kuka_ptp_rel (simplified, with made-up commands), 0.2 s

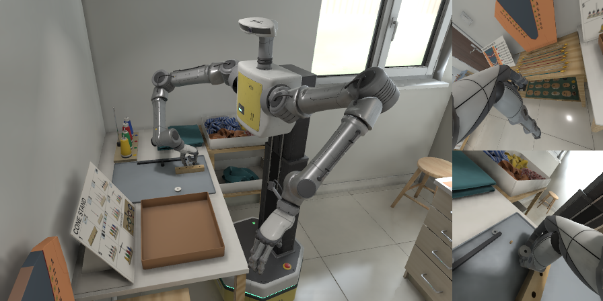R joints 64 54 -108 102 -79 69 52, 327 -253 21, 0 -6 -100, -100 -4 0, 13, tips 15 30 134, 16 72 135, 7 47 73, -11 44 65. L joints 35 122 -77 111 -113 15 -124, 378 619 213, 0 0 -100, -92 -40 0, 104, tips 9 10 133, 25 -112 135, 6 -113 135, -11 -113 131. Torso joints 771. Base. Camera 784 1188 948, -37 -79 -49, -91 42 2

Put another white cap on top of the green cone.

R: PTP_REL {A1 1.70, A2 1.60, A3 0.46, A4 2.28, A5 0.68, A6 1.45, A7 0.37}
R: GRIP(0.0)
R: SET_thumb({thumb_x -0.9, thumb_y -1.2, thumb_z 0.2})
R: SET_index({index_x 0.3, index_y 2.0, index_z 0.5})
R: SET_middle({middle_x 0.1, middle_y 1.0, middle_z -2.8})
R: SET_ring({ring_x 0.0, ring_y 1.0, ring_z -0.8})
